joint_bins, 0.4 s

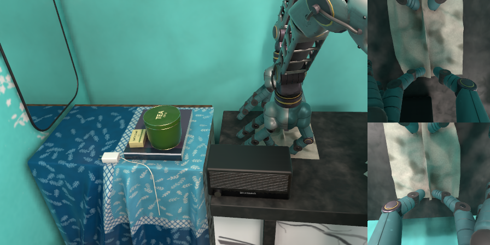R joints 50 41 -21 92 14 41 -72, 327 -758 967, -1 19 -98, 100 -7 -2, 20, tips 0 -26 232, 37 165 206, 0 22 234, -37 164 207. L joints -56 82 10 78 -25 32 77, 327 -565 967, -3 -19 -98, -100 8 2, 23, tips 0 29 232, 37 -164 207, 0 -22 234, -37 -161 210. Torso joints 306. Camera 445 443 1770, 20 -81 -56, -98 -17 -10

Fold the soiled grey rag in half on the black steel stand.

128 128 128 128 128 128 128 7 128 132 128 128 128 128 128 124 128 128 128 128 128 128 128 128 128 128 128 13 128 126 128 128 128 128 128 131 129 128 128 128 128
